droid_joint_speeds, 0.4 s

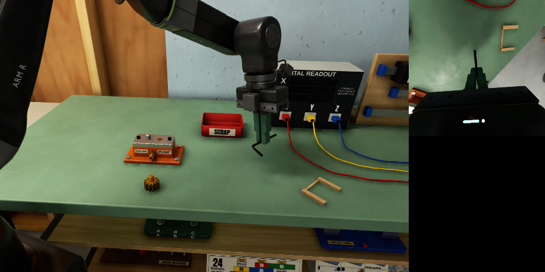R joints 31 42 70 -13 68 1, 495 -396 104, -10 -18 -98, -45 -87 21, 4. Torso joints 439. Camera -69 -455 415, 82 30 -49, 35 -94 2

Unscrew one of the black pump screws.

[0.14, 0.28, -0.19, -0.43, -0.11, 0.09, 1.00, 0.000]
